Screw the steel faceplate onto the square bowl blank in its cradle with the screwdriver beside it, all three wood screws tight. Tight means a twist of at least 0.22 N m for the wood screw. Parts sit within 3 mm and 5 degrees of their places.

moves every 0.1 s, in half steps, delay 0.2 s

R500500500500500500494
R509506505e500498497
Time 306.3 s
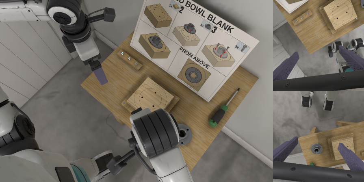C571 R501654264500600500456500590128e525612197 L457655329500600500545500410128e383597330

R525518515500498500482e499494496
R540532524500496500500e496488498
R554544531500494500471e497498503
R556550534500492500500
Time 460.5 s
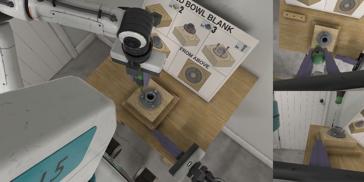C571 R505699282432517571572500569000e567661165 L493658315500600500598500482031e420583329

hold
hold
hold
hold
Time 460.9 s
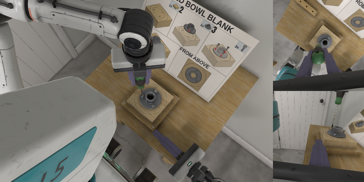C571 R505699282432517571572500569000e567661165 L493658315500600500600500507031e420582328

L502500499
L502504499
L502508499
L500508500
L500508500500506500500
L500508500500544500500
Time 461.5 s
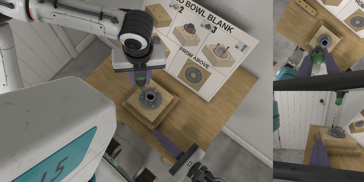C571 R505699282432517571572500569000e567661165 L494659315500600500600500507031e420582328

L500508500498584501500
L498508501498604501500e504532534
L498508501497608500500e502530530
L497508500500610500500e504532529
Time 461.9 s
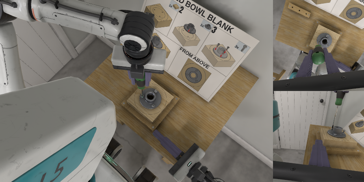C571 R505699282432517571572500569000e567661165 L494659315500600501595501467031e421587333

L499510498500610500500e507534530
L500510500498610501500e508534529
L500510500498610501500e509534526
L500510500498610501500e507536524
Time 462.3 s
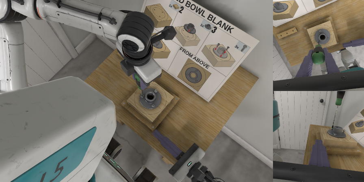C571 R505699282432517571572500569000e567661165 L494659315500600501543501410031e422593339

L500510500498610501500e506534523
L498510501498610501500e508534521
L497510500498610501500e507534520
L497510500498610501500e508532519
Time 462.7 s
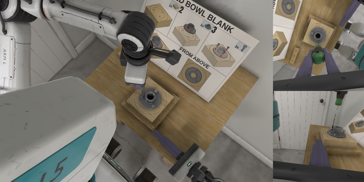C571 R505699282432517571572500569000e567661165 L494659315500600501465501406031e424599343

L498510501497610502500e510532517
L500510500497610502500e513532515
L499512498500610503500e512532513
L499512498500610503500e514530512
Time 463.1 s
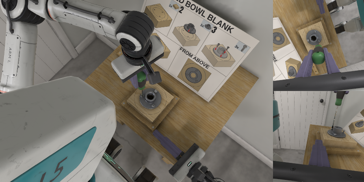C571 R505699282432517571572500569000e567661165 L494659315501600500408501460031e426605346

L499512498500610503500e513530511
L499512498500610503500e513530511
L497512500500610503500e506516505
L498512501500610503500e501510504
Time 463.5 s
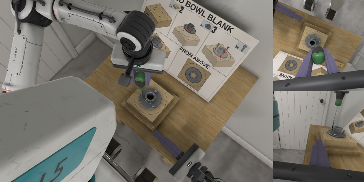C571 R505699282432517571572500569000e567661165 L494659315501600501407501538031e429610348

L498512501500610503500e502510503
L498512501500610503500e501504502
L497512500500604503500e502508503
L497512500500566503500e505510504
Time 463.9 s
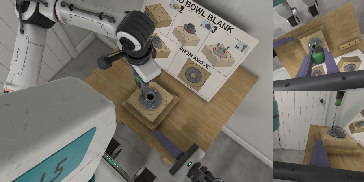C571 R505699282432517571572500569000e567661165 L494659315501600500463500593031e429611348

L497512500500526503500
hold
hold
L497506500
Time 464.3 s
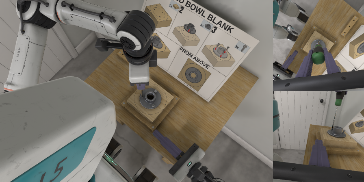C571 R505699282432517571572500569000e567661165 L494659315501600500499500600031e429612348

L497500500500502503500
L498494501500492503500
L498492501501476502500
L497492500501444502500
L499498498500414500500e491478491
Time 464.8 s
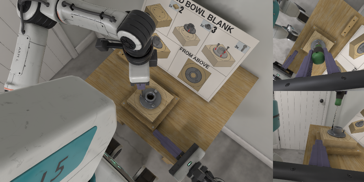C571 R505699282432517571572500569000e567661165 L494659315500600500494501600031e429611348

L500500500500400500500
L500498500500398500500e487472489
L501498502500398500500
L500498500500398500500e489474488
